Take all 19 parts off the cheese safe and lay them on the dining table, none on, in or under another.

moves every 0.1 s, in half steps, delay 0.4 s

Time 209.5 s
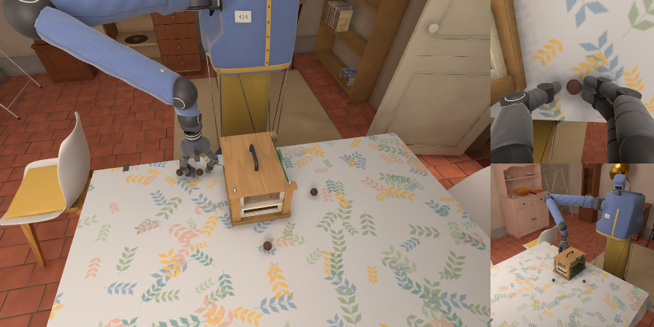C547 R453691414500600500401500484037t500469676i515529678m485528678e358554438

R503416501t500504500i500495500m500496500
R503398501
R506386500t500504500i500497500m500497500e510444505
R514386497t500501500m500499500
R532390487t500506499i500495499m500496499
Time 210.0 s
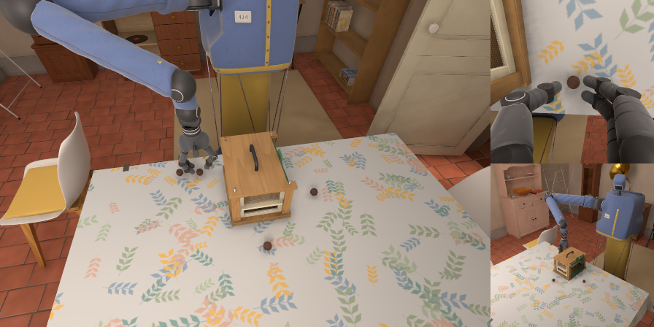C547 R453681414501600500401501484033t500471676i515526678m485526678e356549441

R549400482t500501500i500499500m500499500
R568410475t500506498i500495498m500495499e583426458
R579420472t500500501i500499500m500500501e601414454
R588428466501502502500t500498501i500502501m500501501e604432451
R592436465e601462447
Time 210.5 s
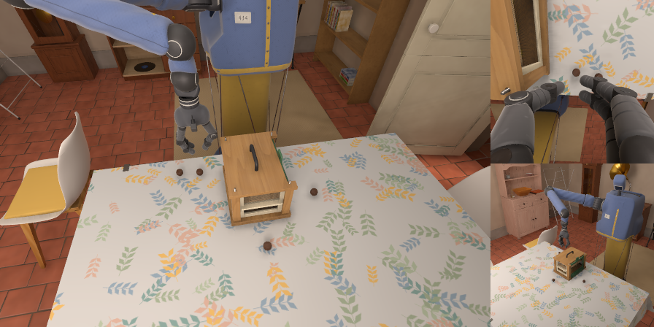C547 R459652412501600499401501484023t500477676i515522678m485523677e357534444

R593446463e602476447
R597454461e613458454
R603462461e626448460
R603468461e621466459
R587484469e600500458
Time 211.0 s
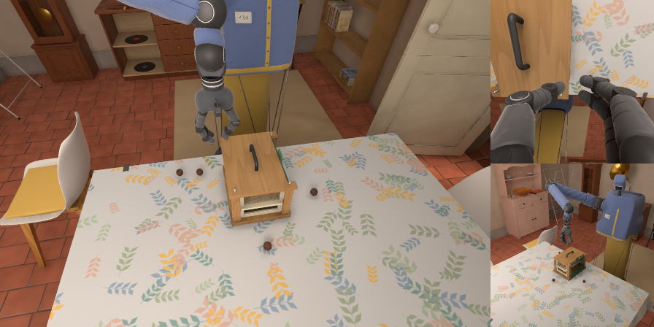C547 R483632401500600500401500485025t500476676i515523678m485523678e380515435

R566500476e578518461
R534518489
R510524499
R501520504
R501512504
